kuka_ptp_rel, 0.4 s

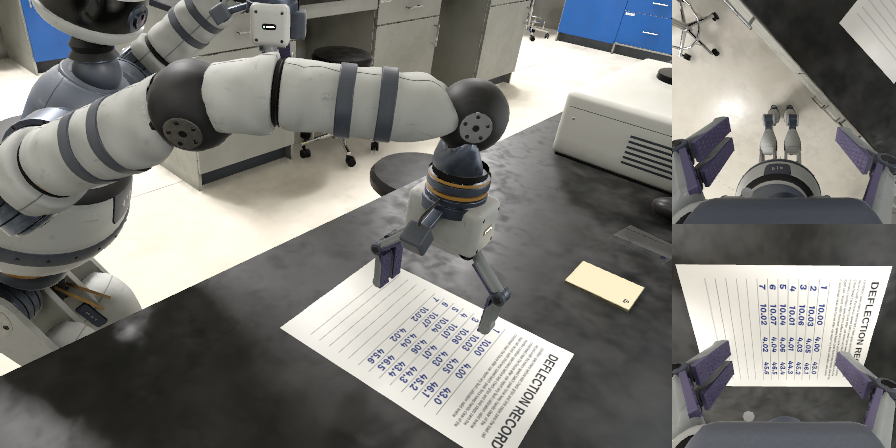R joints 152 16 13 40 -20 -88 -56, 561 -324 63, 0 0 -100, 78 -62 0, 120. L joints 157 5 94 76 129 106 -102, 343 -24 186, 0 0 -100, 0 -100 0, 120. Torso joints 356. Camera 424 -810 471, 3 85 -53, 100 0 6

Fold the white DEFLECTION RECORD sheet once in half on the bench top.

R: PTP_REL {A1 -0.63, A2 1.02, A3 -0.65, A4 7.17, A5 -0.41, A6 7.54, A7 1.30}
R: GRIP(72.3)
L: PTP_REL {A1 0.01, A2 0.03, A3 0.01, A4 0.05, A5 0.01, A6 -0.01, A7 0.03}
